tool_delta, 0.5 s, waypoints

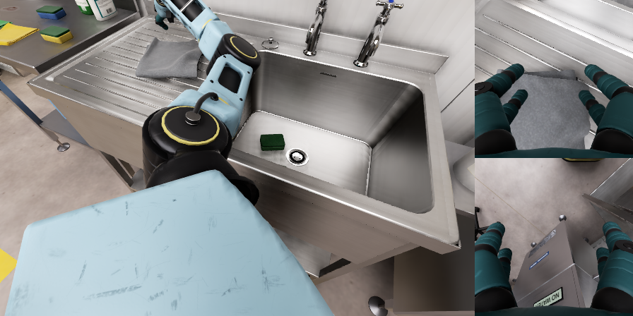R 427 268 -177, 0 100 0, -34 0 94, 112, tips 19 -66 131, 19 66 131, -19 66 131, -19 -66 131. L -201 297 799, -4 71 71, 100 0 5, 71, tips 19 44 131, 19 -43 132, -19 -43 131, -19 42 131. Camera 1301, 0 80 59, 100 0 0

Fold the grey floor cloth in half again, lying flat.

R499500500500500500500t500500500i500500500m500500500r500500500 L502441530505506495487t500493500i500507500m500507500r500493500
